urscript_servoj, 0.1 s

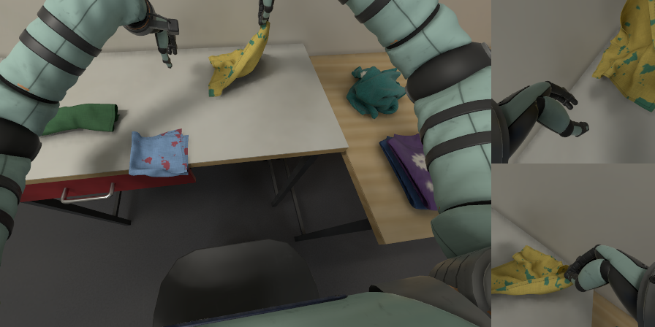R joints 90 47 -44 88 87 -106 92, 663 -123 1012, 6 14 -99, 99 -9 5, 0, tips 11 43 100, 17 40 102, 4 47 104. L joints 81 39 -38 87 78 -105 75, 661 109 942, 3 0 -100, -99 14 -3, 36, tips 13 -15 105, 18 -64 105, 3 -65 105. Torso joints 155. Base. Head -8 50. Camera 193 -11 1244, 43 -9 -90, -13 -99 3
servoj([1.5788, 0.8235, -0.7617, 1.5301, 1.5202, -1.8449, 1.6079]) # right
rq_move(255) # right
set_thumb([0.011, 0.043, 0.100]) # right
set_index([0.017, 0.040, 0.102]) # right
set_middle([0.004, 0.047, 0.104]) # right
servoj([1.4121, 0.6863, -0.6683, 1.5192, 1.3642, -1.8345, 1.3012]) # left
rq_move(140) # left
set_thumb([0.013, -0.015, 0.105]) # left
set_index([0.018, -0.064, 0.105]) # left
set_middle([0.003, -0.065, 0.105]) # left
set_torso([0.155])
set_base([0.000, 0.000, 0.0000])
set_head([-0.1390, 0.8721])

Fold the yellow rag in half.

servoj([1.5771, 0.8238, -0.7615, 1.5334, 1.5131, -1.8413, 1.6074]) # right
set_thumb([0.016, 0.062, 0.087]) # right
set_index([0.016, 0.026, 0.094]) # right
set_middle([0.004, 0.036, 0.099]) # right
servoj([1.3926, 0.6678, -0.6582, 1.5440, 1.3988, -1.7758, 1.1604]) # left
rq_move(155) # left
set_thumb([0.013, -0.021, 0.104]) # left
set_index([0.018, -0.061, 0.105]) # left
set_middle([0.003, -0.063, 0.105]) # left
